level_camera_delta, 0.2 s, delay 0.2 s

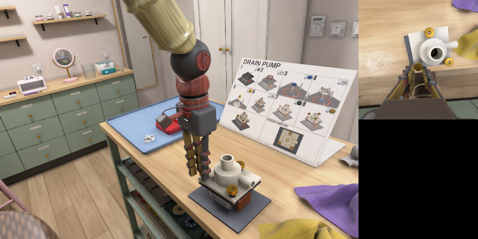R 16 366 478, 1 100 1, 54 0 -84, 23. Camera 466, -4 42 91, 99 11 0

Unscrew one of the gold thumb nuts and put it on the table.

R501500497499470500515
